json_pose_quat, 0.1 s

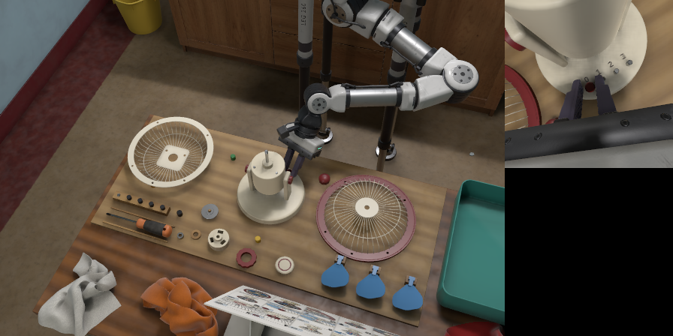R 642 -30 54, 50 -19 -85, -34 -94 0, 20. Base. Camera 1413 268 1297, -50 -27 -83, -36 93 -8
{"arm": {"position": [0.642, -0.030, 0.054], "rotation": [0.050, 0.946, -0.167, 0.273], "gripper": 0.020}, "base": [0.000, 0.000, 0.000]}

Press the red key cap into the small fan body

{"arm": {"position": [0.642, -0.031, 0.054], "gripper": 0.029}}
